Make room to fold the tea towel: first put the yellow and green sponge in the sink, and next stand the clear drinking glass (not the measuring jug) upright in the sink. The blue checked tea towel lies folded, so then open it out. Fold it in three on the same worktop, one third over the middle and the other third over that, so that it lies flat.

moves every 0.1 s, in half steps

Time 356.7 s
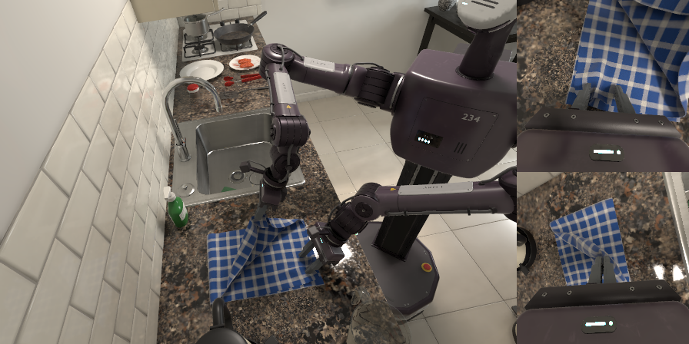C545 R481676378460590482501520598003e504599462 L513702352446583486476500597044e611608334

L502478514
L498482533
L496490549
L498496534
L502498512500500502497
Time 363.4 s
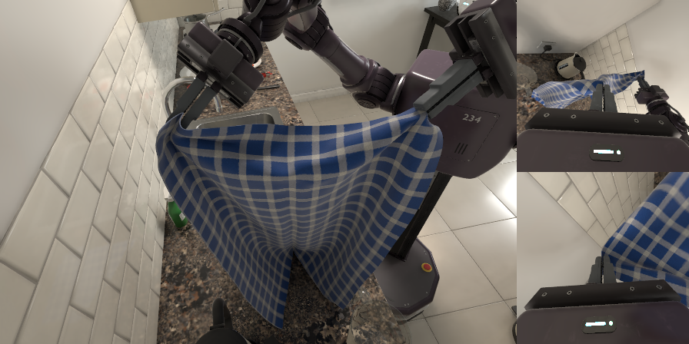C545 R464553330439537430571565472003e522566440 L543552328421545459442424528002e660558339

R506408483467504506500 L515410488496488515500
R505442491478502505500 L511444494497494510500
L506482499
R504498497498500500500
R504500497
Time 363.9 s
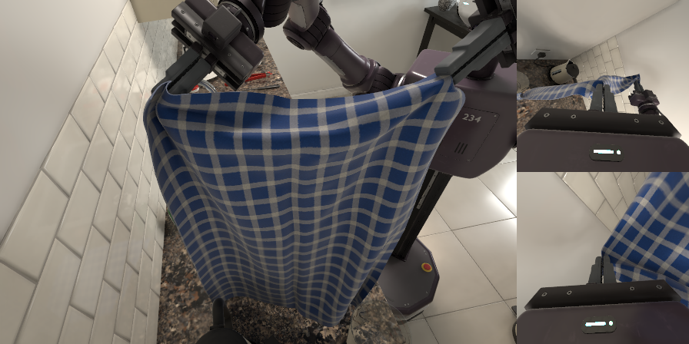C545 R464543328437526427569562463003e523566439 L545542327420540456445421527002e660555343

hold
hold
R507496505
R509496507 L507498505
hold
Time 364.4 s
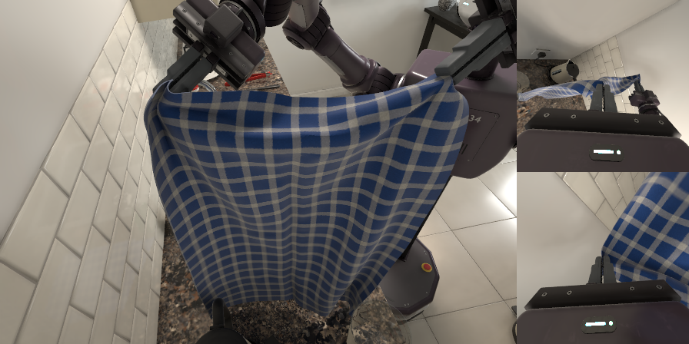C545 R465543328437526427569562463003e523566440 L545543327420540456445421527002e660555343

hold
hold
hold
hold
hold
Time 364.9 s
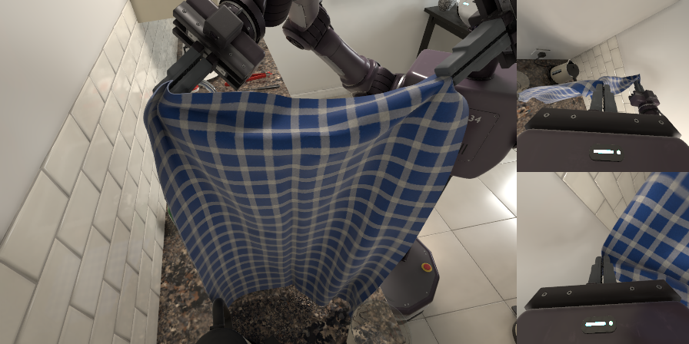C545 R465543328437526427569562463003e523566440 L545543327420540456445421527002e660555343

hold
hold
hold
hold
hold
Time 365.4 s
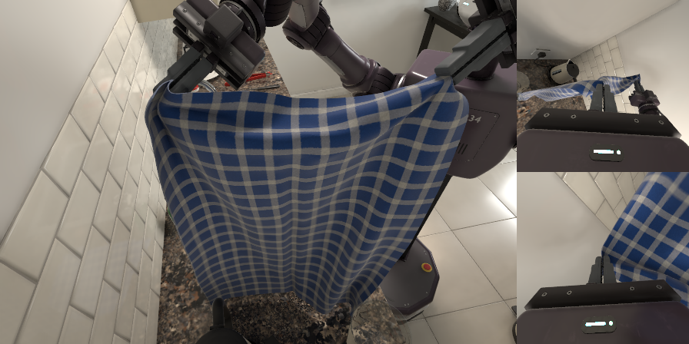C545 R465543328437526427569562463003e523566440 L545543327420540456445421527002e660555343

hold
hold
hold
hold
hold
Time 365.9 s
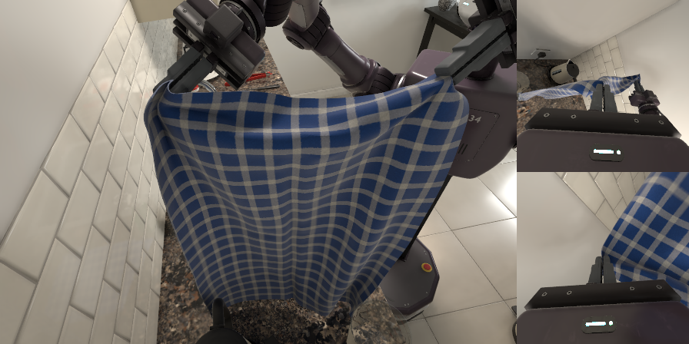C545 R465543328437526427569562463003e523566440 L545543327420540456445421527002e660555343

hold
hold
hold
hold
hold
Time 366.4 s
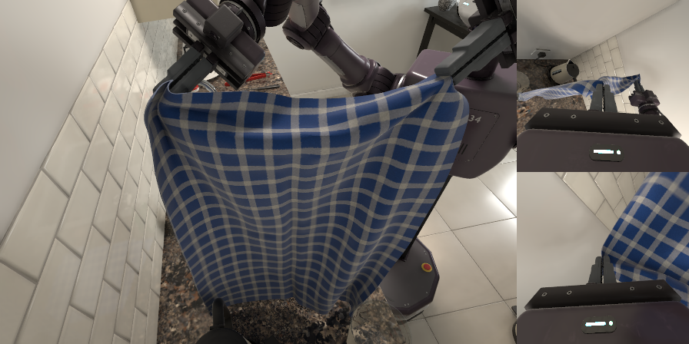C545 R465543328437526427569562463003e523566440 L545543327420540456445421527002e660555343

hold
hold
hold
hold
hold
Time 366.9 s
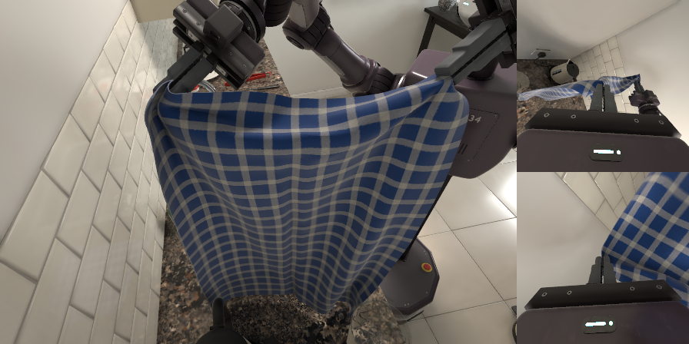C545 R465543328437526427569562463003e523566440 L545543327420540456445421527002e660555343

hold
hold
hold
hold
hold
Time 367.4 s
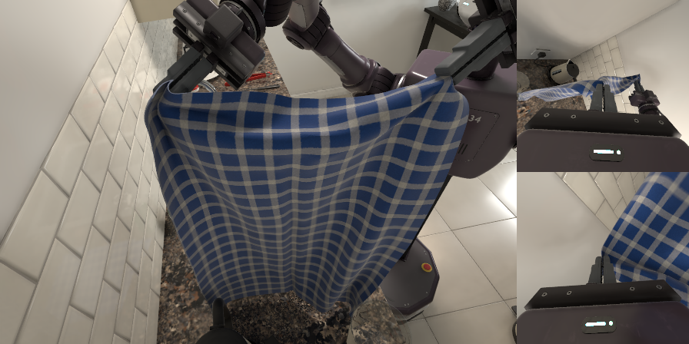C545 R465543328437526427569562463003e523566440 L545543327420540456445421527002e660555343

hold
hold
hold
hold
hold
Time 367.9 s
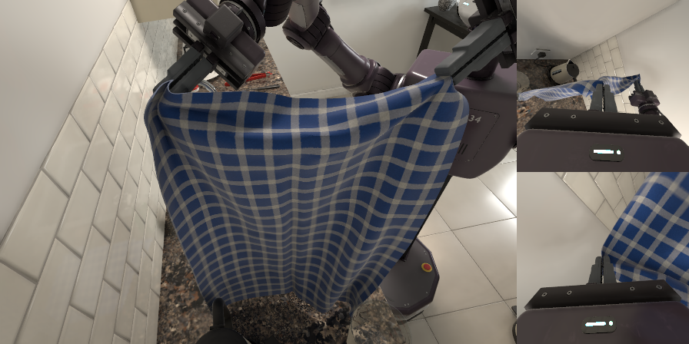C545 R465543328437526427569562463003e523566440 L545543327420540456445421527002e660555343

hold
hold
hold
hold
hold
